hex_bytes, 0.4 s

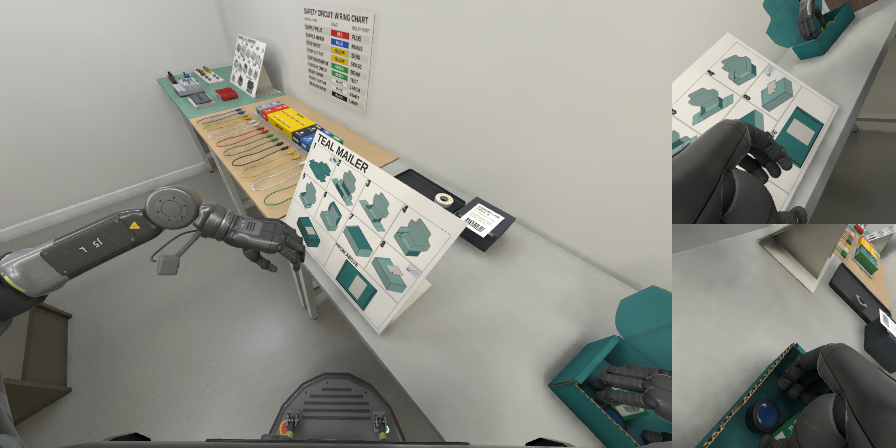R 474 482 10, 0 100 0, -68 0 74, 47, tips 15 16 125, 21 78 126, 3 78 126, -12 78 121, -28 80 109. L -111 416 253, 26 96 0, -96 26 1, 38, tips 15 -20 124, 21 -73 125, 4 -73 125, -12 -73 121, -28 -75 109. Base. Camera 1383, 0 74 67, 100 0 0

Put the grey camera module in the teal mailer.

7FB8575FD7FD7F683A80C8008008008008008008008008008008008008008008008008008008008008009AE800800800800800800800800800800800800800800800800800800
